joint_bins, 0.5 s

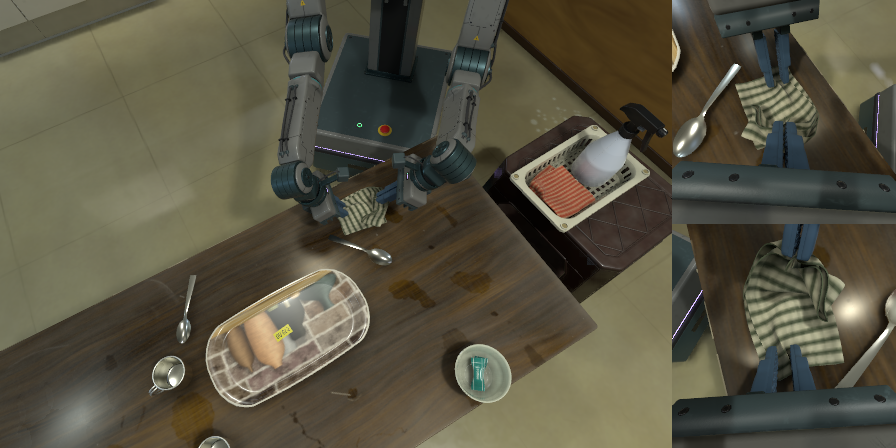R joints 42 -15 44 16 -97 -110, 651 25 514, -26 41 -87, 85 53 1, 14. L joints 23 0 84 38 -97 -72, 619 117 562, 10 -60 -79, -99 -17 0, 2. Torso joints 514. Camera 1104 171 1418, -41 -15 -90, -28 96 -3

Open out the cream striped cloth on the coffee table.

128 128 129 128 127 128 21 128 128 128 128 128 128 0 128
